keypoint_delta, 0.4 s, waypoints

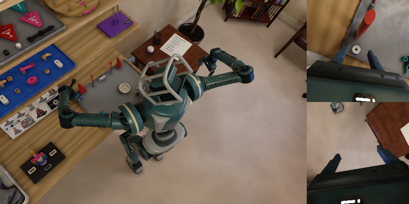R 583 1327 980, 0 100 0, -40 0 92, 110. L -332 1495 784, 21 92 34, 86 0 -52, 62. Base. Camera 1553, 13 88 46, 99 -15 0

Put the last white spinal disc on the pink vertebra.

R500500500 L499504502495498504506498499 B500500500
